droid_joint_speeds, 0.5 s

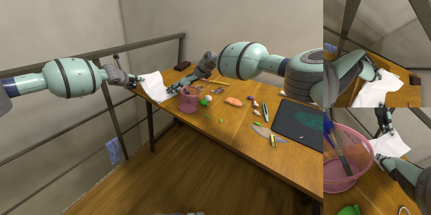R joints 102 24 -119 54 -43 53 131, 694 -156 737, -3 -8 -100, 44 89 -9, 29, tips 55 104 74, 26 141 101, 4 155 99, -17 141 101. L joints 96 30 -106 78 60 -36 165, 769 81 800, 55 -78 -29, -49 -59 64, 0, tips 15 -37 125, 17 -50 125, 6 -44 69, -10 -41 62. Torso joints 163. Camera 131 -4 1120, 78 -3 -63, -4 -100 0

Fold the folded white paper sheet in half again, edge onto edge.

[-0.02, 0.01, 0.03, 0.00, -0.04, 0.00, 0.01, 0.72, 0.000, 0.000, 0.000, 0.000, 0.000, 0.000, 0.000, 0.000, 0.000, 0.000, 0.000, 0.000, -0.36, 0.11, 0.42, 0.34, -1.15, -0.26, 0.17, 1.00, 0.000, 0.000, 0.000, 0.000, 0.000, 0.000, 0.000, 0.000, 0.000, 0.000, 0.000, 0.000, 0.004]
